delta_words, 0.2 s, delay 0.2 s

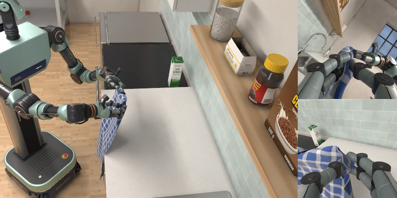R -38 960 959, 77 35 53, 57 0 -82, 0, tips 0 -8 146, 12 6 148, -12 5 147. L -65 994 1135, 34 -34 -88, -83 -55 -11, 0, tips 0 7 146, 12 -3 148, -12 -4 146. Camera 2194, 6 68 73, 100 -9 0

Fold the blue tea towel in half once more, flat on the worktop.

R near 2 tipaway 0t500519490i500484493m500485493 L right 0 tipaway 0t500482491i500516492m500511494
